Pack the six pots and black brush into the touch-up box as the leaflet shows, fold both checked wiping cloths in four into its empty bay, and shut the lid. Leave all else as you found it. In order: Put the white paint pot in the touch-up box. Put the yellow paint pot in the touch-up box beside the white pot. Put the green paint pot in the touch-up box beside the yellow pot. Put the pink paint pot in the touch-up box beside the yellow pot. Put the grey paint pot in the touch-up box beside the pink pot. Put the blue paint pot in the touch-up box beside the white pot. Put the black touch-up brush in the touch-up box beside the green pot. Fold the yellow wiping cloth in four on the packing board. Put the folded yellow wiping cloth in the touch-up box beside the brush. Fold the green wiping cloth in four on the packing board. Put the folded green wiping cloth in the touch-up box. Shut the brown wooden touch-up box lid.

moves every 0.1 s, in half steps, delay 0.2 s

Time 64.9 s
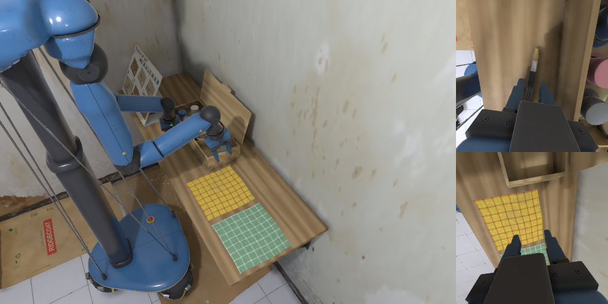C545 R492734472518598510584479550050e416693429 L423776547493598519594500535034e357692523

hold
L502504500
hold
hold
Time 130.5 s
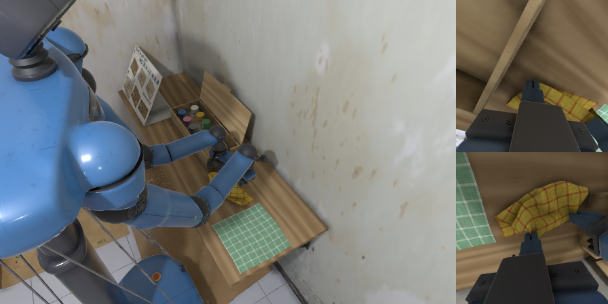C545 R510762460495597523440479577002e469703382 L492773485512599502579492439003e414711449

R497466468509504487500 L506470472505508490500
R495468469509502487500 L504472474505508490500
R490472475509502489500 L500478478507508491500
R486478479507504491500 L494482481507508491500
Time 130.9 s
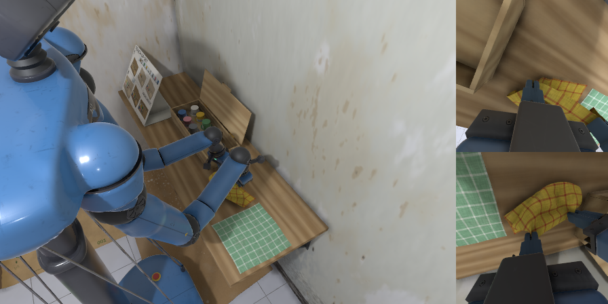C545 R509753451505595530440479577002e462709371 L493765478520598506574489434003e408713445

R480484480507504493500 L489482483507508493500
R478488480507504493500 L485484485507510493500
R477496482505504492500 L485492487505510494500
R477504484503502494500 L485500489505508494500
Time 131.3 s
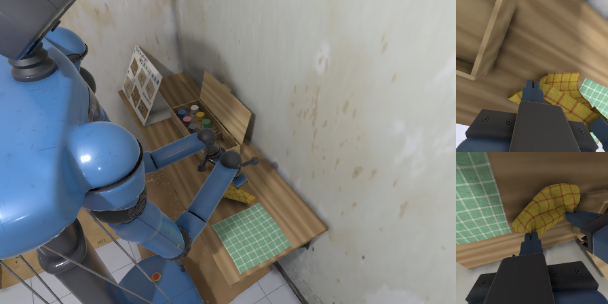C545 R504748446513593535441478578002e456713362 L490761473527596510569488428003e400715441

R477512486 L489508493
R479520488 L490514495500504500500
R481522490 L490518495
R481522490 L490518495500504500500
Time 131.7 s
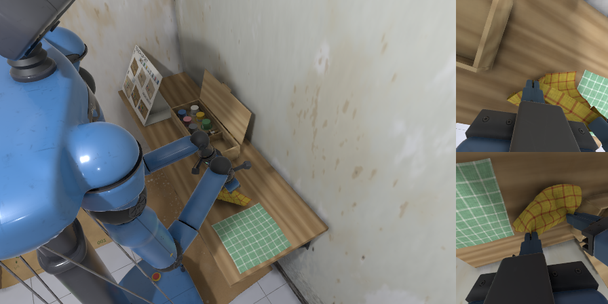C545 R499750442516592536442479578002e452714356 L487761471530595511565488425003e395715439

R481522490 L490518495500504500500
R483524490 L490516495
R496520500500498504500 L496514500498502504500
R509518509495498506500 L503512508495502506500
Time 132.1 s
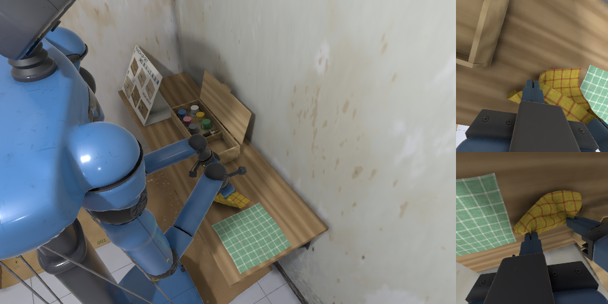C545 R495754439516592537442479578002e449715352 L485764469530595510564488424003e392715438

R521516516493496507500 L509512513493500505500
R524516518493496507500 L509512513493500507500
R524514518495496508500 L511510513493500507500
R524512518495496508500 L509508513493500507500
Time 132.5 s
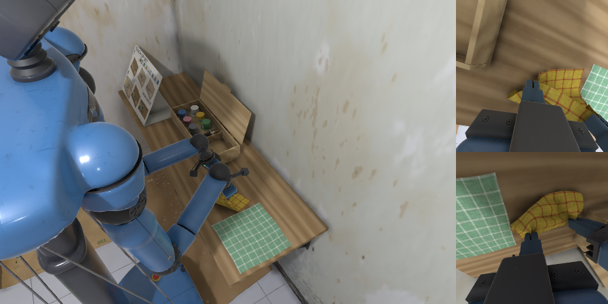C545 R498757441510594533441479578002e452714357 L486766470526596506564488424003e397715440

R523512518495494508500 L507508513493500507500
R523514516493494505500 L509510513493500507500
R523516516493496505500 L511510513493500505500
R521518518495498508500 L511512513493500505500
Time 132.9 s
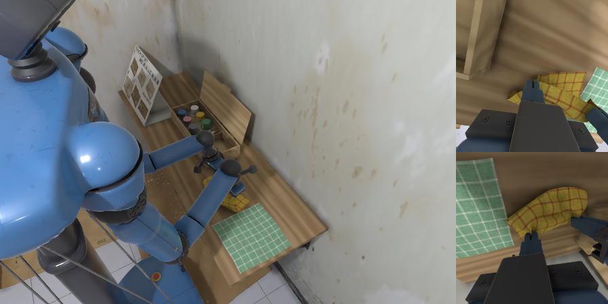C545 R503759444504595530439478576002e458712364 L487767472520598502565488425003e403714443

R521520518495498508500 L509514513495500506500
R521522516493496505500 L509514513496500504500
R519524516493496505500 L511512513494500503500
R517524516495498506500 L511514511494500503500
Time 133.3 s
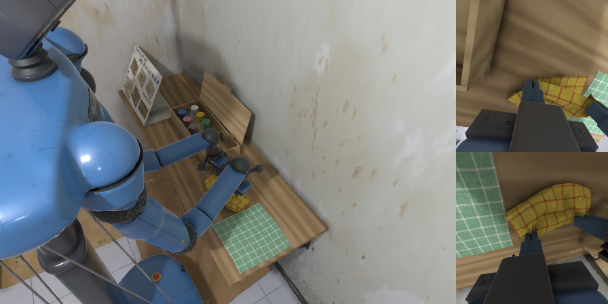C545 R508763448498597526438478576002e463709370 L490769475517599498565487425003e407713445

R519522516495498506500 L511514513494500503500
R521522516495496506500 L509514513494500503500
R519524516495496506500 L511514513494500503500
R517522514495498506500 L509514511496500504500
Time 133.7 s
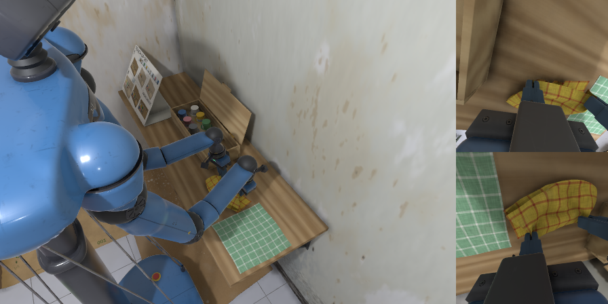C545 R512767450493597522438478575002e469706376 L492771477514599493566485426003e412712448

R511514511 L505508508
hold
hold
hold
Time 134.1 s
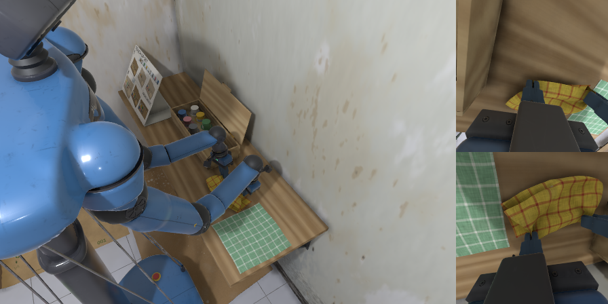C545 R514770452490597520438478575002e472703380 L493773478512599491566485426003e415711450

L502504502
hold
R502512504498498500500 L500508504500500502500
R500520504494498499500 L496514502501500506500
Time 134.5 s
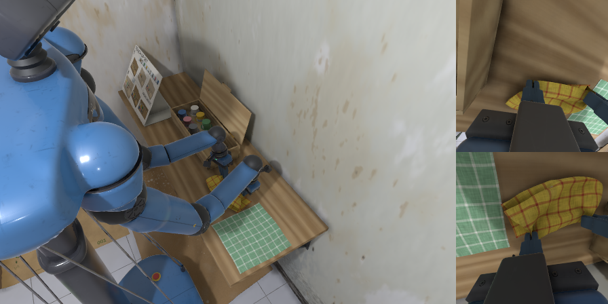C545 R514770452490597520438478575002e472703380 L493773478512599491566485426003e415711450

R498526504492500497500 L494520499503500508500
R496528504492500497500 L492522499505500508500
R496528504494498497500 L492520501505500508500
R498528504494498497500 L492518501505500508500
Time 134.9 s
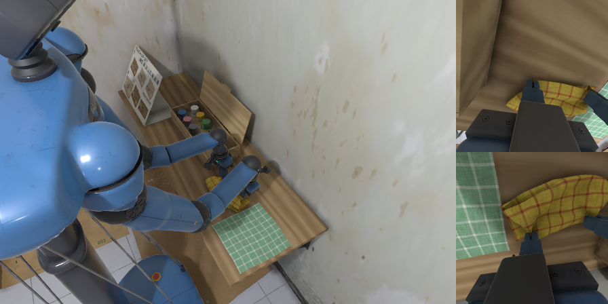C545 R513774452491598515437483576002e472702382 L491776478507600494567491426003e416711449

R498524504494500497526 L494514501503500506526
hold
R502506504
hold
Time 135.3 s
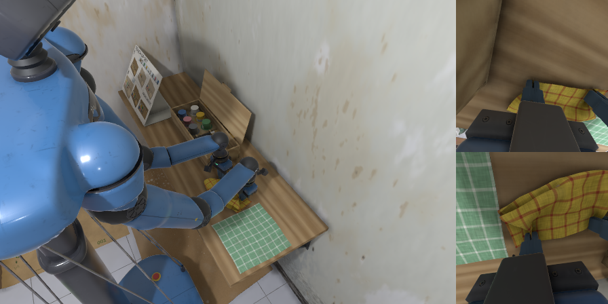C545 R512778452493599512436486576002e472701384 L490778477503600496567495426003e416711449

hold
hold
hold
hold
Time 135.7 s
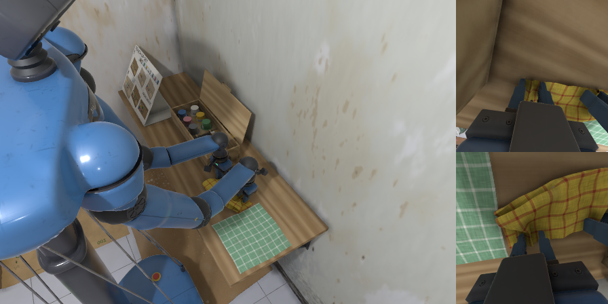C545 R512778452493599512436486576028e472701384 L490778477503600496567495426029e416711449

R504506502 L499506506
R508504497 L493506511
R512504495 L487504515
R512506495 L486504517
R508502497 L491500515
R506496499 L495494510
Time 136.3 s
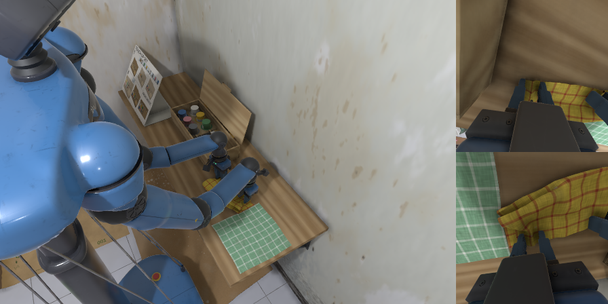C545 R513778450493599512436486576028e473702383 L487778479503600496567495426029e415711449

R506482499 L500482504
R506464499 L502466500
R505456492500504502522 L503454486500500500532
R505460484500512504500 L505448466502500502500
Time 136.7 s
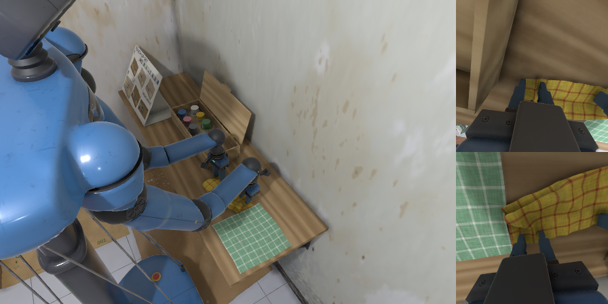C545 R515774449493599512436486576028e472703381 L486774481503600496567495426029e414711449

R508468479502522504500 L509452445
R508480473503530506500 L512460429504500504500
R509486471503534508500 L510470429
R509488471503534508500 L509480445502500502500
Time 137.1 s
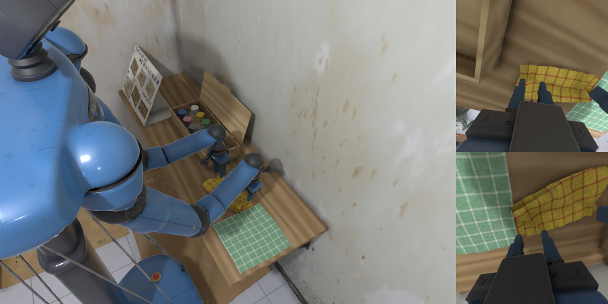C545 R516765445492599514447484583050e471706376 L488763471502600498567497426041e413712445

R508488473503534506500 L505490468
R508488473503536506500 L503498488
R507488470503536508500
R509488471503534508500
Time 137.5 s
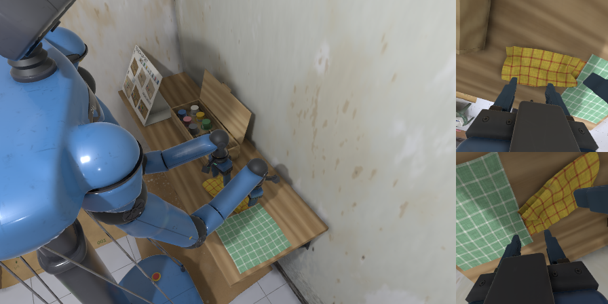C545 R517761437491598520472478593050e468709369 L489758460501600500567500426061e412712443

R509488471503534508500
R509488469503534508500
R509488469503534506500
R508488473501534506500
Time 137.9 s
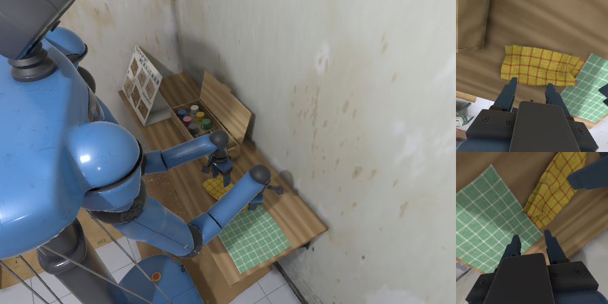C545 R519757430491596526499474597050e466711363 L489758460500600500567500426061e412712443

R508490477501530506500
R506494482501522506500
R505498490502512504500
R502502498
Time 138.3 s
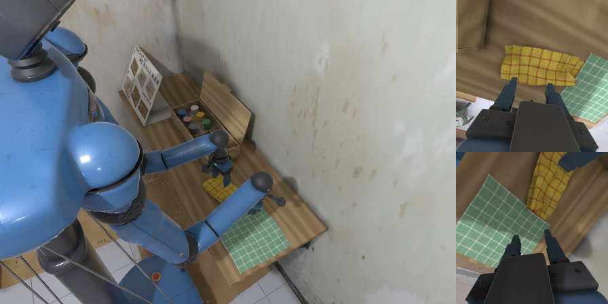C545 R520754423493595530524473593050e463712359 L489758460501600500567500426061e412712443

R502504502500502500500
hold
hold
hold
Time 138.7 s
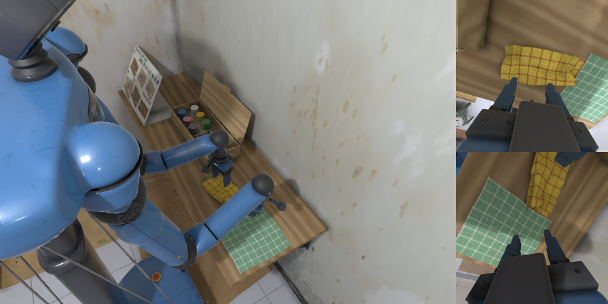C545 R521754422494595531528472592050e463712359 L489758460500600500567500426061e412712443

R500502502
L500502502
R500502502
hold
hold
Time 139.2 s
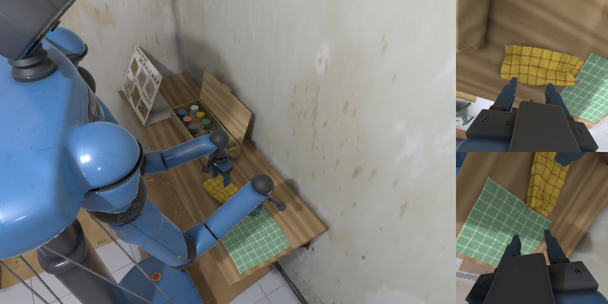C545 R521753422494595531528472592050e463712358 L489758460501600500567500426061e412712443

hold
R502504502500504504500 L510524501500500502500
R502504500501510510500 L518548496
R502504500501518514500 L527568492500498500500
R500504500502522518500 L529578490
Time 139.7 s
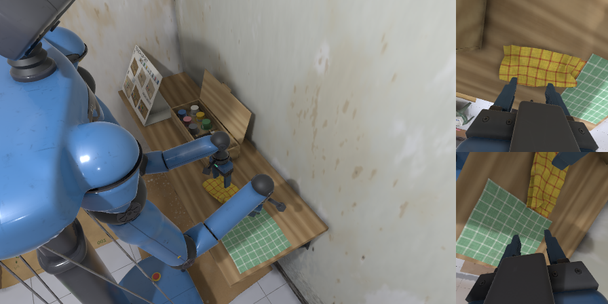C545 R520753422491595531532473591050e463712358 L491763459499600500567500426061e414712443

R498504500502524520500 L520566496500498498500
R500504500502524520500 L508550499
R500502500502524520500 L504534502
R498502500502526520500 L502522502500500500460
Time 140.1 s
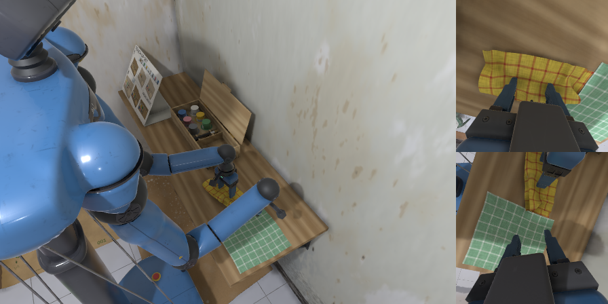C545 R520754421483592535552478583050e465712358 L495777457500600500569500427061e417711443

R500504500502526520500 L502514502500500500490
R500504500502524520500 L502510502500500500490
R502504500502524520500 L500510504500500500490
R502504502502524520500 L498510504498500500490
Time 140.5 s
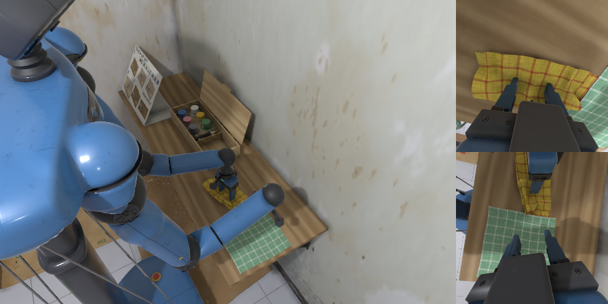C545 R520753420477588541569486570050e466712358 L495779457500600500569500427050e418711443

R502504502502524520500 L498510504498500502490
R502504502502522518500 L500510502500500502490
R500504502503518514500 L500510502500500500490
R502504500501514510500 L498510502500500500490
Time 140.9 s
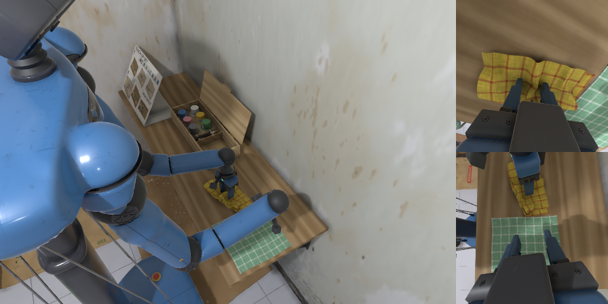C545 R520754420472583547583496556050e467712356 L495779457500600500569500427030e418711443

R502502502501506506500 L498510502500500502490
L500510502498500502490
L500510504498500500490
L498510504500500500494
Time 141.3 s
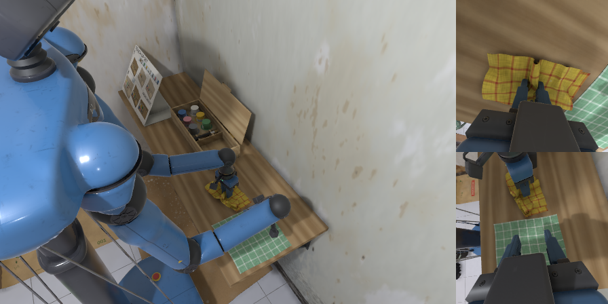C545 R520753419470581550586500551050e467712356 L495779457500600500569500427012e418711443

L498510502500500502495
hold
hold
L498488502
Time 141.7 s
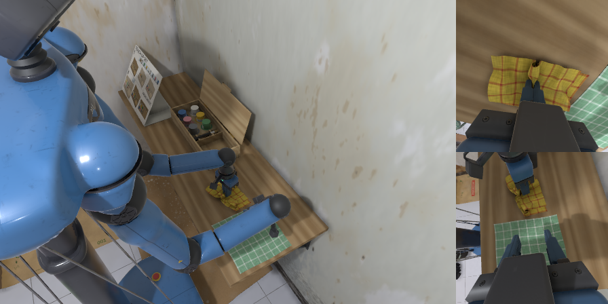C545 R520753420470581550586500551050e467712356 L495779457500600500569500427004e418711443

L498464502
L502442504
L502432504
L501430512
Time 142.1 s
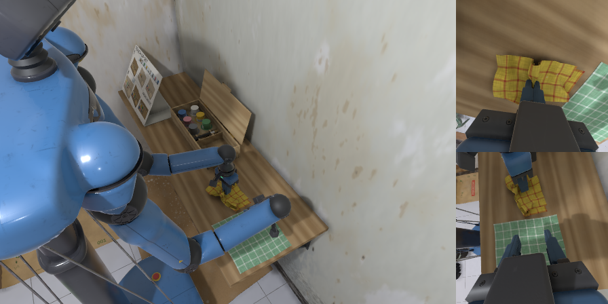C545 R520753420470581550586500551050e467712356 L495771457500600500569500427004e417711443

L502434522500502500500
L506442543500506498500
L511450563502512498500
L511462577504516496500
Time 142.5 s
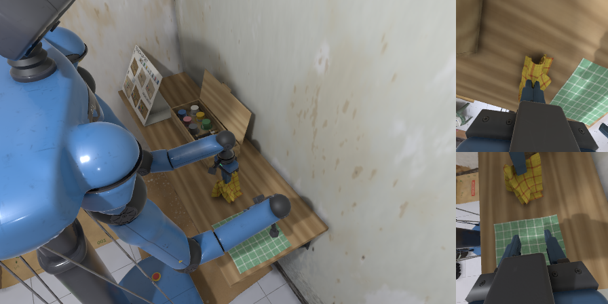C545 R520753419470581550586500551050e467712356 L495755462501600500567499426004e419711445

L511472585504516496500
L510478589502516496500
L512480587502516496500
L510484571504514496500
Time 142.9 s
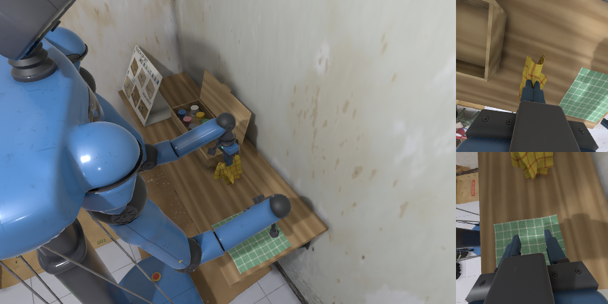C545 R520753420470581550586500551050e467712356 L498747480504600502557499418004e423708451

L508490551504510496500
L504496528
L501502510
hold
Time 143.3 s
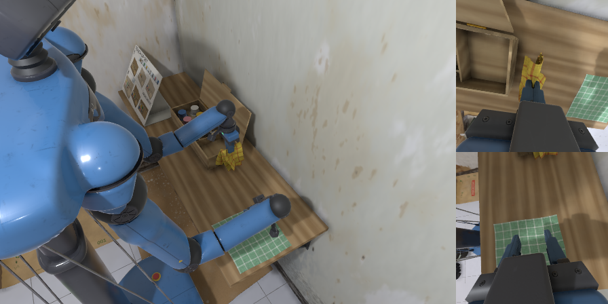C545 R520753420470581550586500551050e467712356 L499744491507600504551500414004e426706456

hold
hold
hold
hold
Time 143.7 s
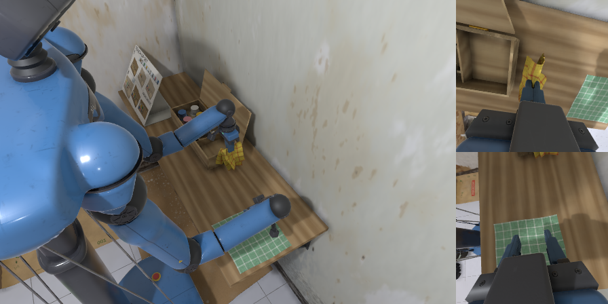C545 R520753420470581550586500551050e467712356 L499744491507600504551500414004e426706456

hold
L490510521496500502500
L480516540494500501500
L473522554494502501500
L469526559492502501500
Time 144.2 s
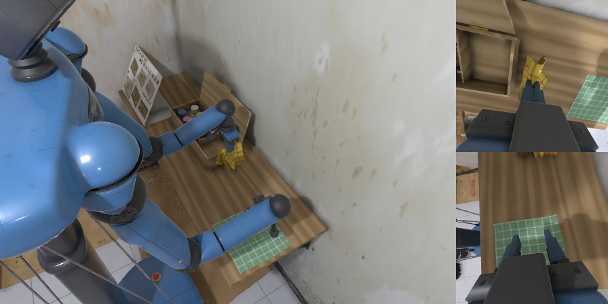C545 R520753419470581550586500551050e467712356 L497745494506600503551499414004e425706458

L469528559490500499500
L471530556490500499500
L471532552488500499500
L474532550488500499500
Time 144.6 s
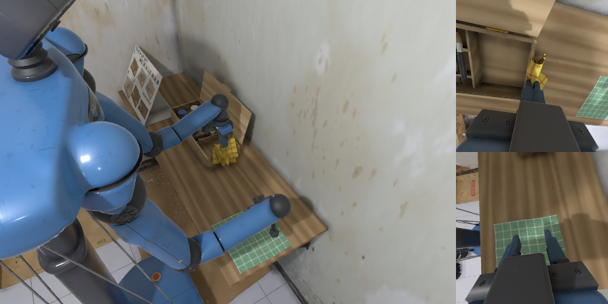C545 R520753420470581550586500551050e467712356 L490750506507600496551493414004e424705464

L476536548488500497500
L478538544488502495500
L480540542488502495500
L481542538488500495500
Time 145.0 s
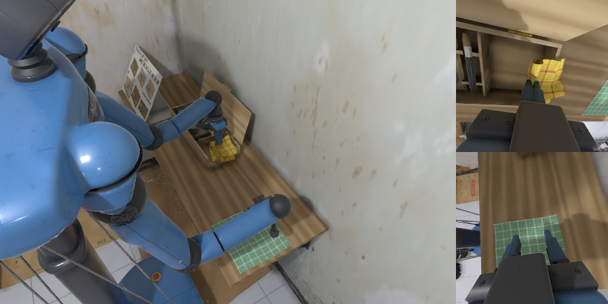C545 R520753420470581550586500551050e467712356 L484757516508599486550484415004e423702471

L485542533491500493500
L490540527492500495500
L492540523494500497500
L492540523496500498512
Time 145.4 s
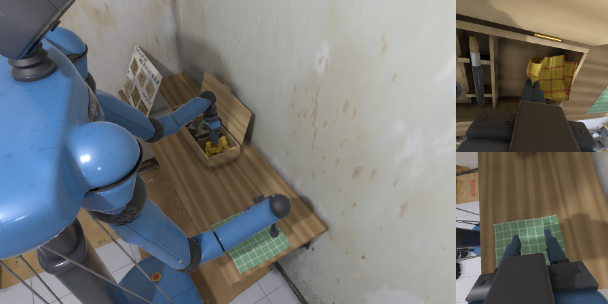C545 R520753420470581550586500551050e467712356 L480765523513597478549475416004e423699478

L494540522496500498500
L496536520496500498500
L499524516
hold
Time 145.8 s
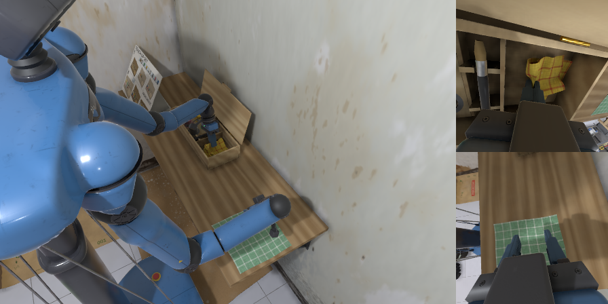C545 R520753420470581550586500551050e467712356 L478772527514596475548471418004e424695484

hold
hold
hold
hold
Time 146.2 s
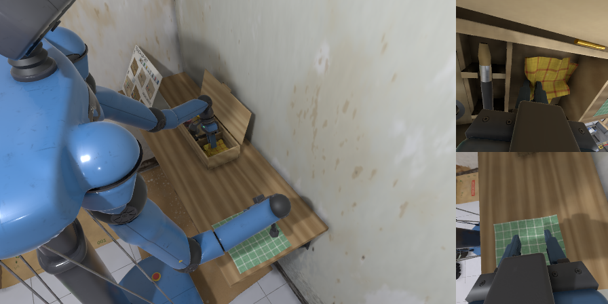C545 R520753420470581550586500551050e467712356 L477774527515596474548470418016e424694484

hold
hold
L503508506
L503510508
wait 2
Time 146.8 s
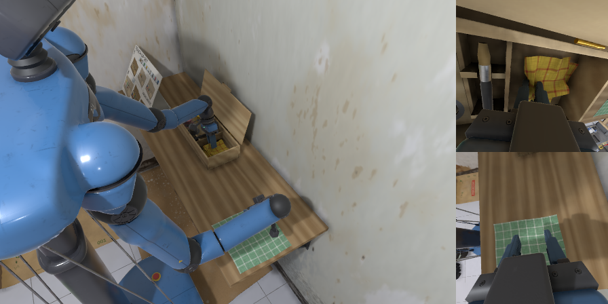C545 R520753420470581550586500551050e467712356 L477774528515596474548471418016e424694484

hold
L501494508
L499480512
L497466516
L497456516500500500534
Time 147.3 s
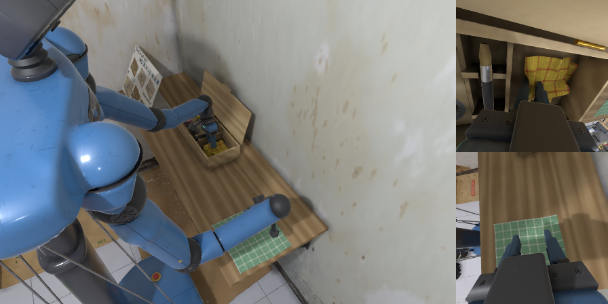C545 R520753420470581550586500551050e467712356 L477772528515596474548471418016e424695484

L502452502506504501500
L510456483512510501500
L524462460520514502500
L533466443524518502500
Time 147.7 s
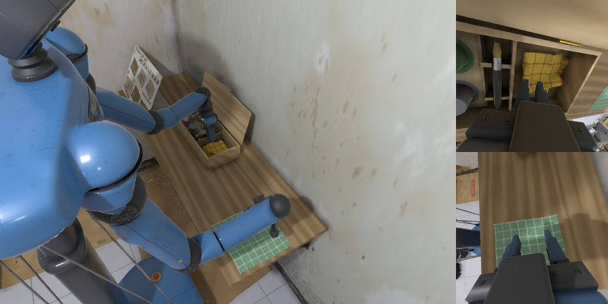C545 R520753420470581550586500551050e467712356 L476761529514596478547474415026e421699479

L534470437526520502500
L533472441524520502500
L528480454520516502500
L519488470514510503500
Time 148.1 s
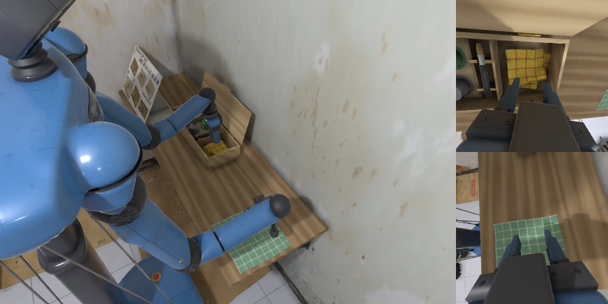C545 R520753419470581550586500551050e467712356 L483752516511599495535491407050e420706465

L509496487506506503500
hold
hold
R505504486492502497500 L509506485500508500500
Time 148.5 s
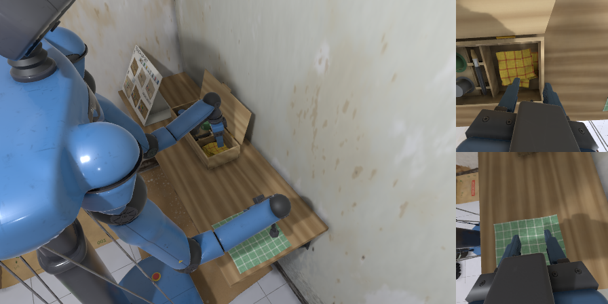C545 R520753420470581550586500551050e467712356 L486749510509600503528500404050e420707461

R511504467485502493500 L513506461500516500500
R518502449481502488500 L517506441500524502500
R522500436475502486500 L520508430502532502500
R522500428471502485500 L523508424502534502500
